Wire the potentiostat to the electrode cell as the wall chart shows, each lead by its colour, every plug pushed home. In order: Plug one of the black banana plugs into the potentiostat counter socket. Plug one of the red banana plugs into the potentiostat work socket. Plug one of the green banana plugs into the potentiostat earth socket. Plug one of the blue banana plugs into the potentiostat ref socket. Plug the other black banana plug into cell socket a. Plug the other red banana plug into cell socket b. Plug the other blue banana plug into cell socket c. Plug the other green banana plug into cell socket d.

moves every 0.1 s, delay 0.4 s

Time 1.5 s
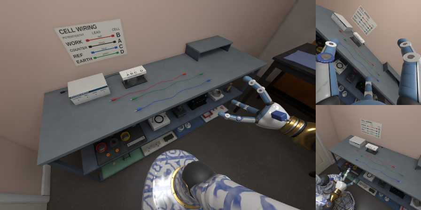C550 R572580322434507575571474566142t500418647i571541647m429541647e557541228

hold
R500499500t500506500i495497500m505497500
R500497500t500512500i490494500m510494500
Rt500511500i490494500m510494500
Rt500509499i491495499m509495499
Rt500506500i491495500m509495500
Rt500505500i490495500m510495500
Rt500506500i490494500m510494500
Rt500507500i490494500m510494500 B501499501
Rt500508500i490494500m510494500 B506494505
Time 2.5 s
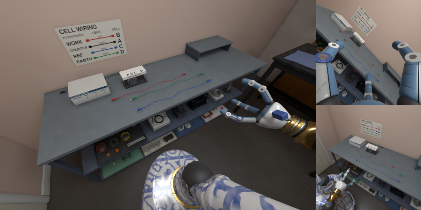C550 R572579322434507575571474565121t500431647i559534647m441534647e556541228

Rt500508500i490494500m510494500 B513487510
Rt500508500i490494500m510494500 B520480515
Rt500508500i490494500m510494500 B526474521
Rt500509500i489494500m511494500 B532469526
Rt500511500i494497500m506497500 B538464530
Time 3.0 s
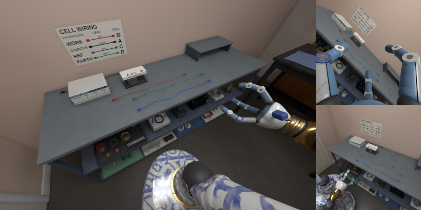C550 R572579322434507575571474565092t500441647i545526647m455526647e557541229

Rt500512500i495497500m505497500 B543460533
Rt500512500i497498500m503498500 B546456536
Rt500502499i496498499m504498499 B549453539
Rt500509497i485491495m515491495 B551452540
Rt500504500i499500500m501500500 B550453539
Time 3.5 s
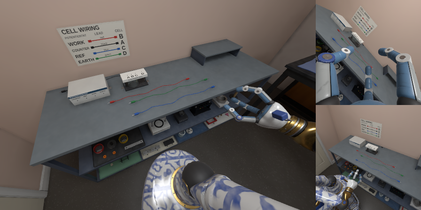C550 R572579322434507575571474565063t500453647i531518647m469518647e559541231

Rt500509498i492495497m508495497 B550453539
Rt500501501i507504502m493504502 B547456537
B544458534
B539463530
Rt500499501 B534467527
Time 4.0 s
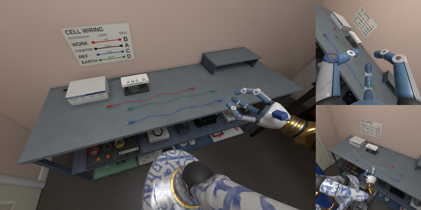C550 R572579322434507575571474565036t500469645i520512645m480512645e557541228

B528473522
B522478517
B514486511
B507493506
hold
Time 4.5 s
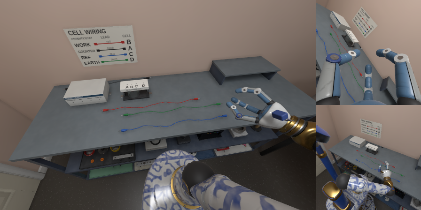C550 R572579321434507575571474566045t500469646i526515646m474515646e556541227

hold
hold
hold
R500497500e500497500
R500490500e500490500
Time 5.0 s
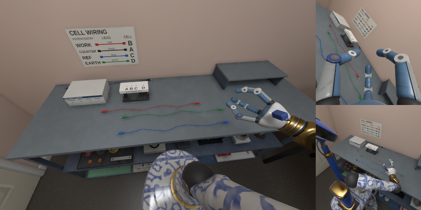C550 R572579322434507574571474566046t500469647i527515646m473515646e557541228

R500481500e499482500
R500476500e498478500
R500474500e498478500
R500477500e499479500
R500480500e500480500
R500484500e502481500
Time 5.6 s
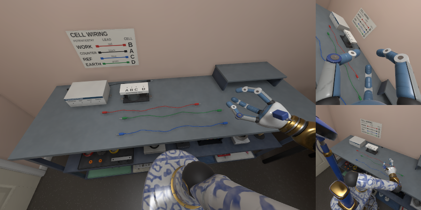C550 R572579322434507575571474565046t500469647i527515646m473515646e556541228

R500491500e504486499
hold
hold
hold
hold
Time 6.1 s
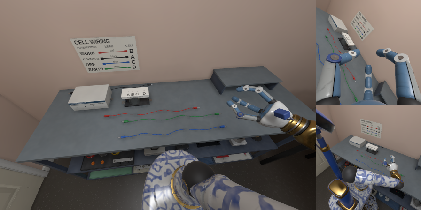C550 R572578321434507575571474565046t500469647i527515646m473515646e556541228

hold
R500500502500500499500
R499500505499500497500
R498500510497500494500
R498501516494501490500
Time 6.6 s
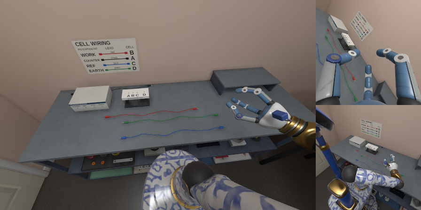C550 R572579321434507575571474565046t500469647i527515646m473515646e557541228

R497502523493501486500
R496504530492500482500
R494506537490500479500e480485534
R492509543489499477500e477485541
R490514550489498476500e478487547
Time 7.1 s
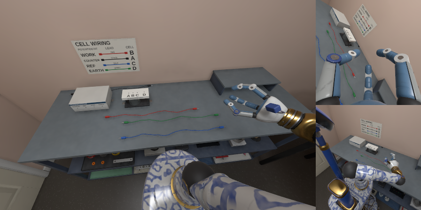C550 R571580326435516574569471567046t500469647i527515646m473515646e554539232

R488520557490497475500e479491552
R484528563490495475500e480495557
R478536568490493476500e484501562
R473545570491492478500e487507564
R467554570493491482500e492513565
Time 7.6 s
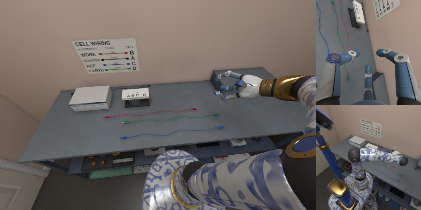C550 R569585346447553566554460575046t500469647i527515646m473516646e544531252

R459563569495489485500e496519566
R453569564497488490500e501526564
R445572558499488496500e506532561
R440571551501490501500e510536556
R435568545503492505500e514540551
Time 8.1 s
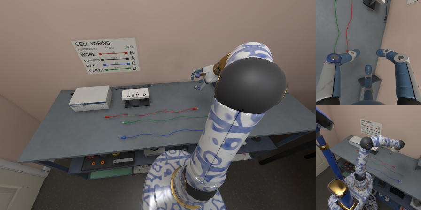C550 R557607382467582547524459588046t500469647i527516646m473516646e536533287

R435558539505494509500e518543544
R437547534506497513500e522544537
R442535531506501516500e524545531
R449522530506504517500e525544525
R458512529506506517500e525543520
